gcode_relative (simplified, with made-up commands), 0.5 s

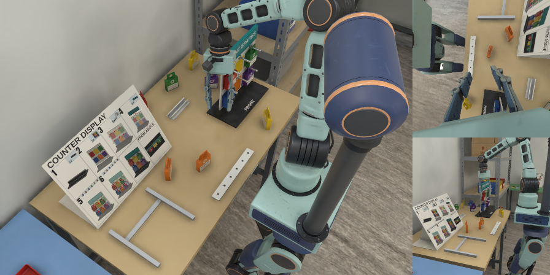R 367 -90 1088, -18 25 -95, 93 35 -9, 56. Base. Camera -75 672 2018, 34 -52 -79, -84 -55 0

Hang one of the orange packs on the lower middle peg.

G91 G1 X3.1 Y35.3 Z-37.8 A2.2 B-0.2 C20.3 S56.2
